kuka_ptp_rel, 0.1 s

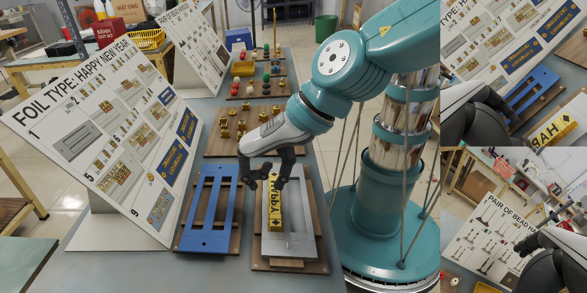R joints 42 8 -35 118 8 -115 38, 464 -89 320, 0 0 -100, 100 0 0, 96, tips 15 -12 123, 21 106 124, 4 106 125. L joints -50 64 8 108 10 -27 66, 269 490 60, 0 0 -100, -96 -27 0, 14, tips 15 -26 124, 15 -68 126, 7 -43 74. Torso joints 423. Base. Camera 170 822 379, 38 -73 -56, -92 -38 -13

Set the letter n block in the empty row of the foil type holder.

L: PTP_REL {A1 2.71, A2 -0.88, A3 -2.21, A4 0.55, A5 -0.70, A6 -1.20, A7 -0.44}
L: GRIP(14.4)
